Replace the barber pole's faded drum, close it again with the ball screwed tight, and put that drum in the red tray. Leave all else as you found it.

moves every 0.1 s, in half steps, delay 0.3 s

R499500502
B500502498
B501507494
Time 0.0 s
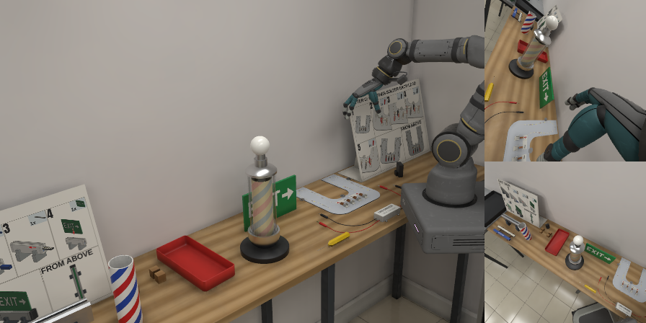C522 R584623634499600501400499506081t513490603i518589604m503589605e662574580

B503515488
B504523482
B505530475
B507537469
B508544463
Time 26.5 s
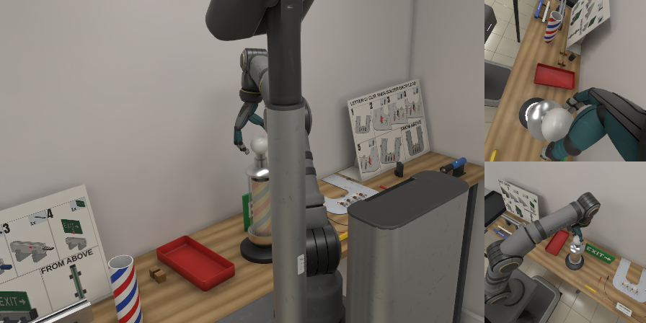C522 R503619577548588499412548506066t513500604i518578605m503579605e518579507

R511500508500644500500
R513500506500644500500
R512500504500644500500
R512498501501644498500
R512500496501644498500
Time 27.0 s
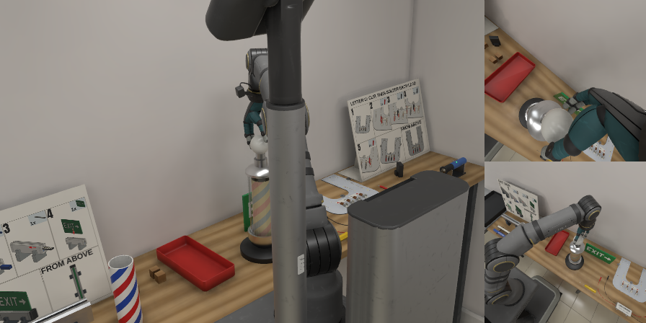C522 R502619578521588457466548581067t513500604i518578605m503579605e517578505

R512500494500644500500
R510500492500644500500
R509500491500644500500
R507500490500646500500
R504500488500640500500
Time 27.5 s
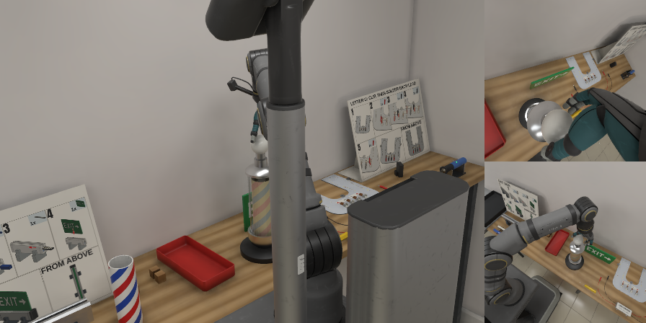C522 R502619580471588462557548567067t513500604i518578605m503579605e515576501

R501500491500608500500
R499500494498566499500t500503500i500497500m500498500
R500500497498532499500t500509500i500492500m500492500
Rt500513500i500488500m500488500
R500500500500506500500t500511500i500490500m500488500
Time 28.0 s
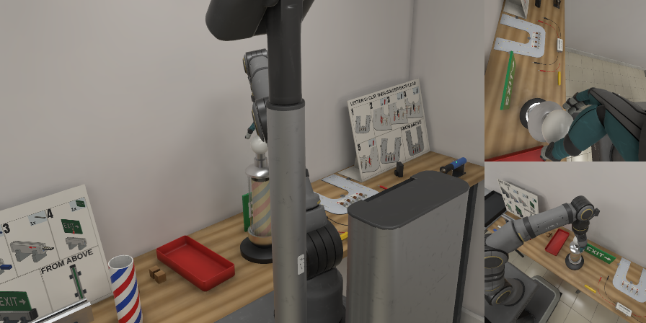C522 R504619581452587503587548491067t513500604i518578605m503579605e512575499

Rt500509500m500497500
Rt501523496i499487498m500496498
Rt503537489i499478495m501491497
Rt504541486i499475493m501488497
R503500500500494500500t504542484i499471491m501485496
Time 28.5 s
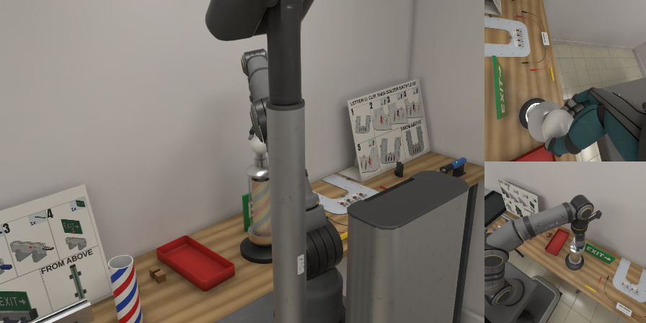C522 R504619581454588513583548471046t513509605i518567605m503568606e512576499

R504500505500454500500t504538487i499473493m500486497
R503500509500406500500t503534490i498477495m500489498
R501500513500370500500t502526494i498483497m500492499
R498500513501356498500t501519496i499488498m501495499
R495500514501352498500t500514498i499491499m501496500
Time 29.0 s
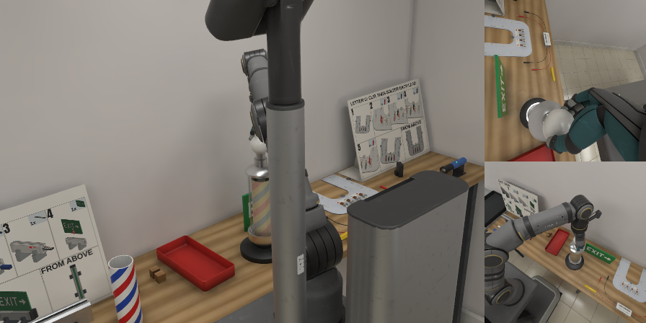C522 R504619581453588510584548477042t513512605i519566605m503567605e512576499

R494498513501352498500t499511499i499493500m501497500
R490498510500352500500t499510499i499494499m500498500
R490500508500352500500t499514498i500492499m500497499
R489500505500352500500t500521497i500487498m500494499
R489500502502352501500t501530493i500481496m500491498
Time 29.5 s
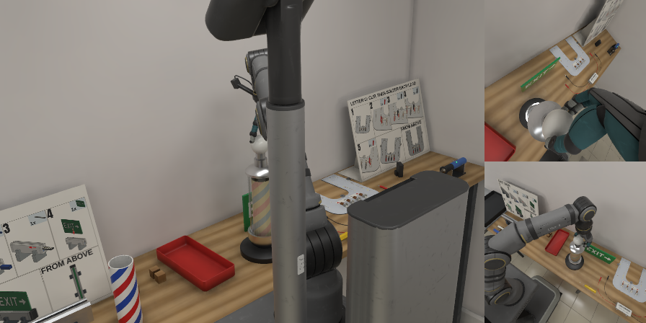C522 R502619580464588468569548554044t514510605i518567605m503567605e514576501

R490500498502352501500t501533491i499479495m501490498
R491500496499352502500t500532492i499480496m501491498
R493498493500352500500t500530492i499482496m501492498
R494500491499352502500t499527494i499484497m500493498
R496500488499352502500t499523495i499486497m500494498
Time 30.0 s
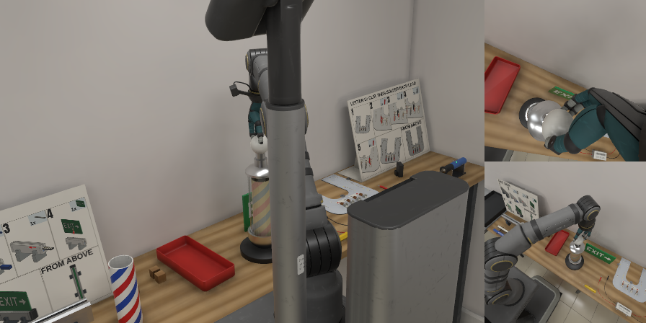C522 R501619578513588453482548586043t514511605i519566605m503566605e517578504

R498500489499352502500t498519497i499488498m500495499
R501500488500352500500t498516497i499489498
R505500489500352500500i499490499
R507500490500352500500i499489498
R510500492500352500500t500521496i499486498m501493499
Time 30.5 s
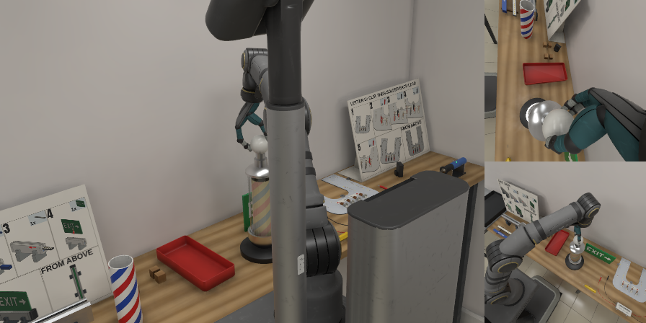C522 R503619577547588490415548522043t514511605i519567605m503567605e518579507

R513500495500352500500t500526494i499482496m501491498
R514500498500358500500t500522496i499485498m501493499
R513500499498396499500t500508499i500494499m500497499
R506500502498448499500t501499500i500501500m499500500
R499500502498524499500t501499500i500502500m500501500
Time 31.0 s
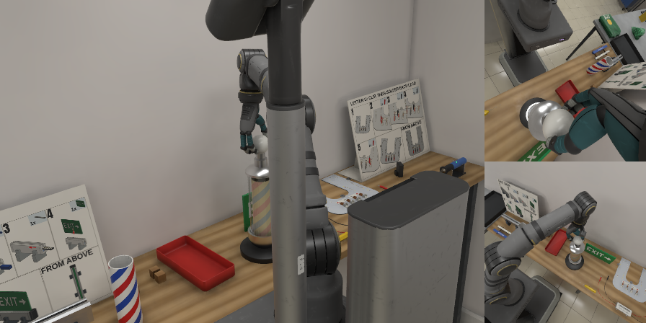C522 R505619577529588539443548433043t513511604i518567605m503567605e520578505

R493500503500588500500t501498500i500502500m500502500
R489500505500628500500t501498500i500502500m500502500
R487500508500642500500t500495500i500505500m500505500
R489500509500644500500t500491500i500509500m500510500
R492500511500644500500i499507500m500507500
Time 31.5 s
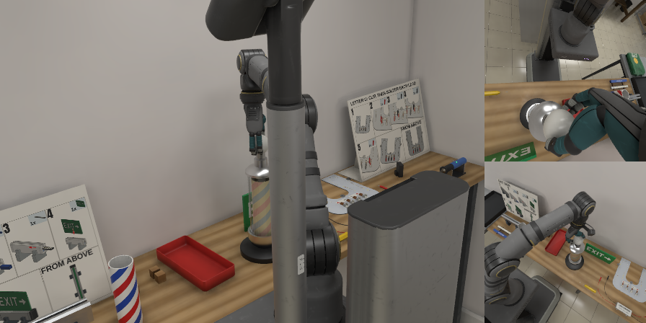C522 R506619578514588546471548417048t513509604i519569605m503570605e521577505

R495500514500644500500t500495500
R497500515502644501500
R501500516502646501500i500501500
R504498512502646501500
R506498512500644500500
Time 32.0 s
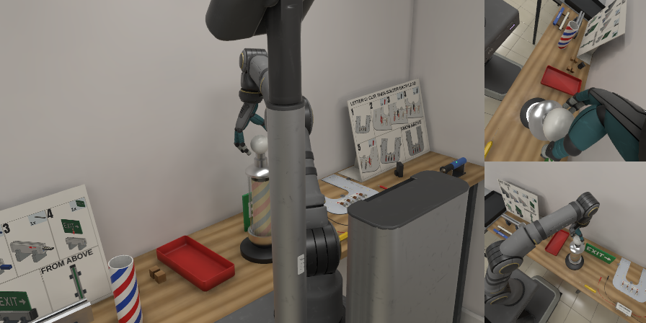C522 R504619577548588509413548488065t513500604i518578605m503578605e519579507

R508498510500644500500
R511500508500644500500
R513498506500644500500
R513500502500644500500
R513500499500644500500
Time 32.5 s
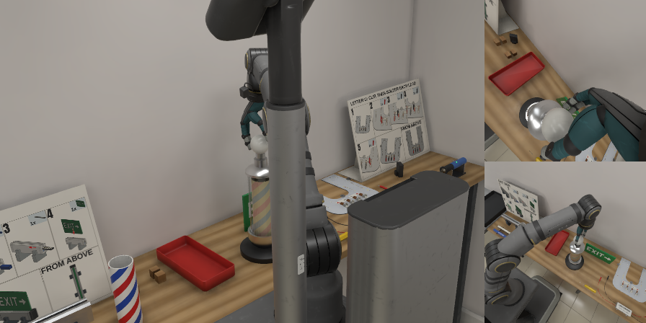C522 R502619578530587462450548572066t513500604i518579605m503578605e517578505

R512500496501644498500
R513498495501644498500
R510500492501646498500
R507500490500646500500
R505500489500644500500
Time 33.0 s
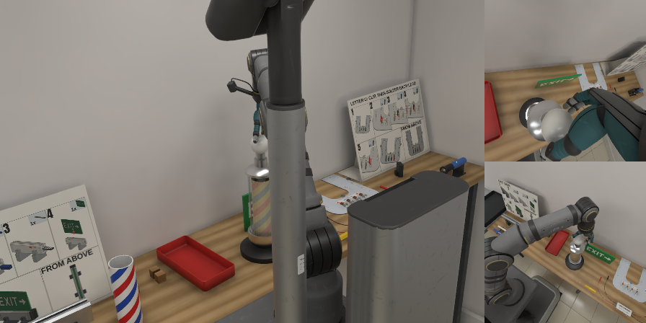C522 R502619580479587456542548577066t513500604i518579605m503578605e515576501

R504498488500640500500
R501500491500606500500
R501500496500566500500t500503500i500498500m501498500
R501500498498530499500t500508500i500492500m501492500
R500498500498514499500t500512500i500488500m500488500
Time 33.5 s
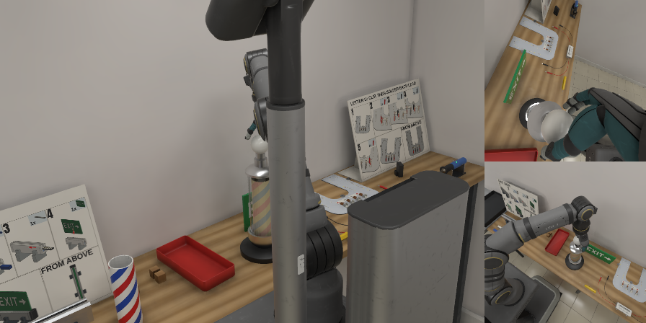C522 R504619581452588494587548507066t513500604i518579605m503578605e513575499

Rt500508500i500493500m500492500
R500500500500502500500t500510500i500494500m500497500
Rt501523496i499488498m500495498
Rt503538489i499478495m500490497
Rt503541486i499476494m500488497
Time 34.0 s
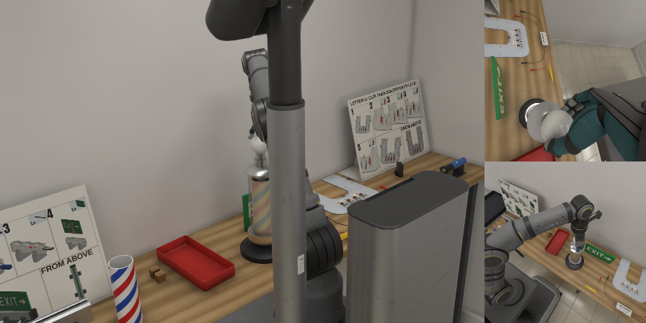C522 R505619580454588513583548471049t513508605i518569605m503569605e512576499

R504500501500494500500t504543484i499472492m500485496
R504500505500456500500
R503502509500408500500i500472492m501485496
R501500513500368500500t503543483
R498500513500354500500
R495500514501352498500
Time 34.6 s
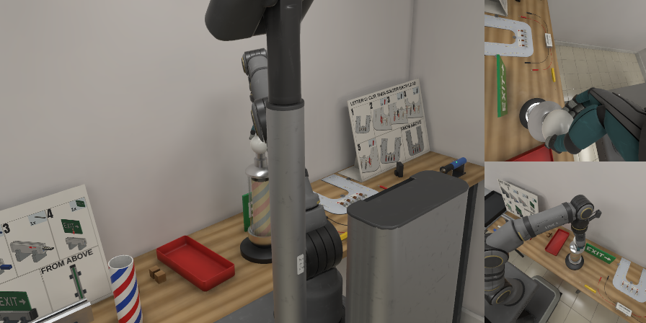C522 R504619581452588507586548482042t514511605i516566605m502566604e512576499

R492500511501352498500
R490500508500352500500
R489500505500352500500
R489500502502350501500
R488498499502350501500
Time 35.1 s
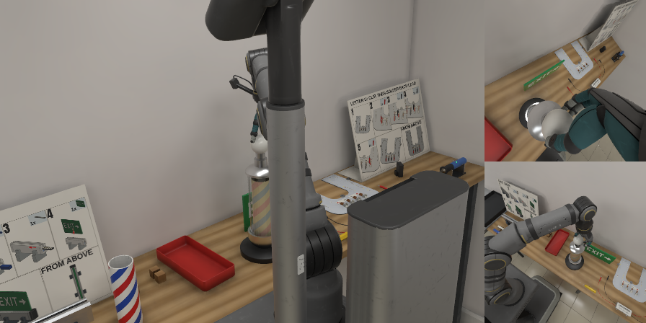C522 R502619580471588461557548567042t515512605i518566605m503566604e515576501

R490498498500350500500t501542483
R491500496500352500500
R493500493499352502500
R495500489499352502500
R498500486499352502500
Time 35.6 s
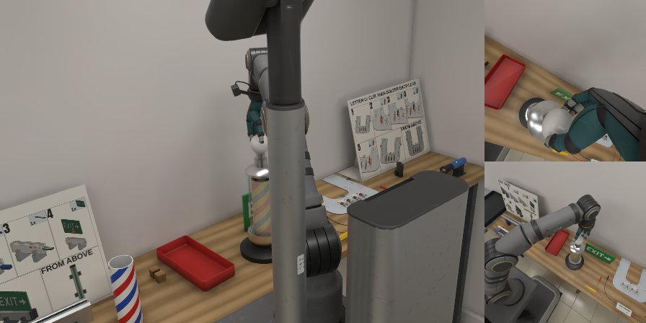C522 R502619578523588457464548580042t515512605i519567605m503566605e517578504

R500500486500352500500
R504500488500352500500
R505500489500352500500
R510500490498352499500
R512500494498352499500
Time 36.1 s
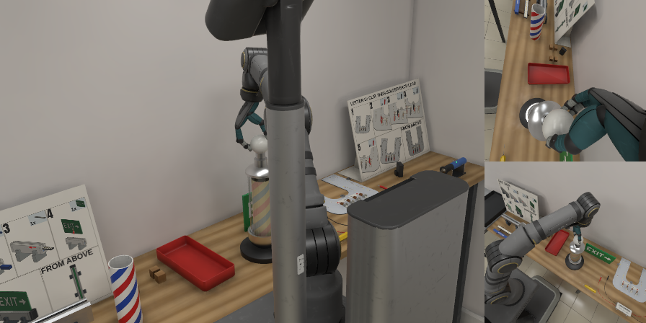C522 R503619576548588501412548503042t513512604i519567605m503567605e519579506

R513500495498352499500
R512498496500358500500
R508498499500398500500
hold
R502500501
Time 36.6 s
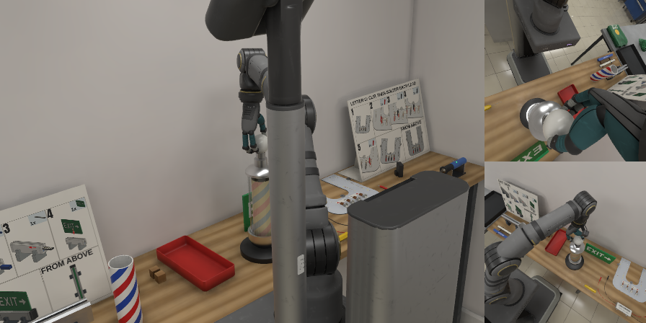C522 R505619577525588541452548427042t512512604i519566605m503567605e520578505

R500500503500498500500
hold
hold
R503472502
R512446501500506500500t507541484m501483496
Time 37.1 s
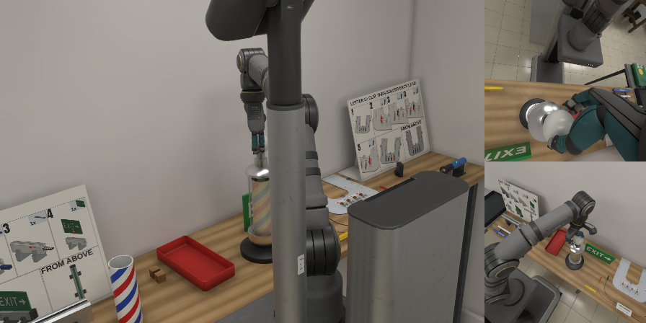C522 R506618578504588548488548413042t510513604i519566605m503568605e521577504

R537446496500534500500
R566474492500568500500
R591522502500598500500
R599562518500612500500
R598592534500616500500
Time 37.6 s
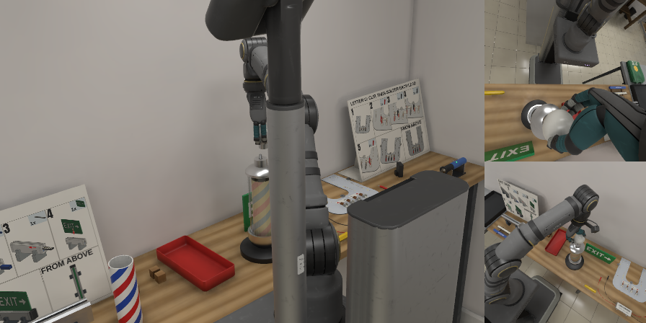C522 R509611578509588547479548415042t511513604i519566605m503567605e521578505

R590608543500616500500
R580622546500616500500
R571634545500616500500
R558646543501612498500t507541484i498471491
R541654539501608498500e500540546
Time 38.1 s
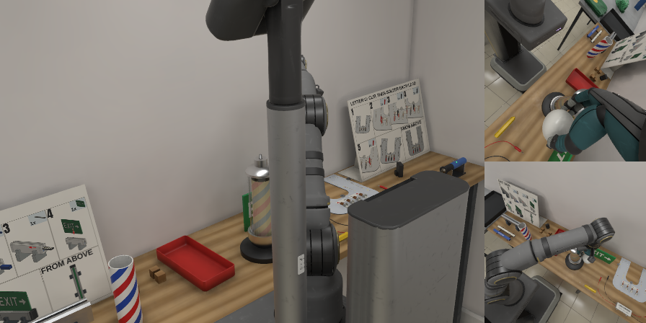C522 R531627581541588524422548459042t512513604i519566605m503567605e527578506

R523654538501608498500
R509650533503606500500
R498638528503580500500
R492626521503548500500
R494612515
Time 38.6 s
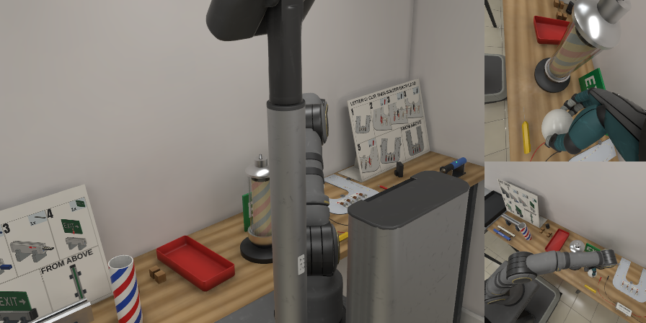C522 R540656586547588488416548525042t514512604i519566605m503567605e529586516

R498598510
R499566504502500501500
hold
hold
hold
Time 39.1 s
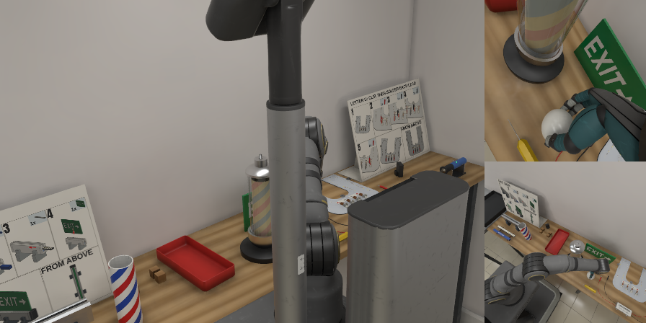C522 R539686591539587472432548555042t515512605i519566605m503566605e528597525

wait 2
R502508501
R503518500
R503522500t503542483m501485496
R500520500
R500512500
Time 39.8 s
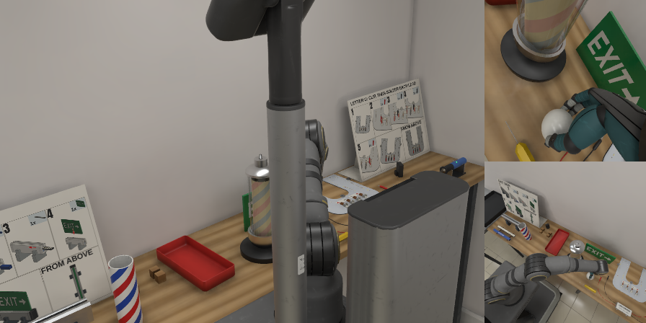C522 R539688591539588472431548555042t515512605i519566605m503566605e528599526

R500506500t502533490i498478494m501488497
Rt501512498i499492499m500496499
Rt500499500i500501500m500501500
Ri500501500
R500498500t500499500i500502500m500502500
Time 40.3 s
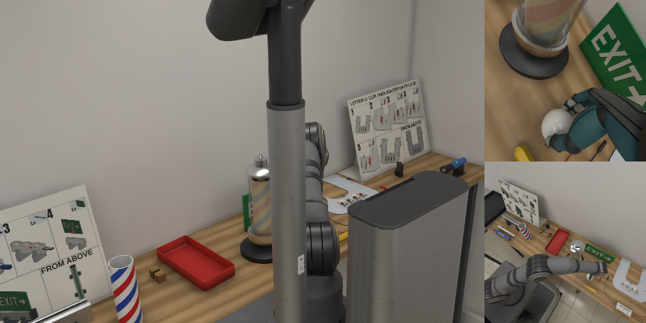C522 R540692591539588472431548555042t514512604i519566605m504567605e529600527

Rt501499500i500502500m500502500
Rt500495500i500505500m500506500
Rt499490500i499510500m500510500
Rt499490500i499511500m500511500
Rt499494500i499506500m500506500
Rt499499500i499500500m500501500
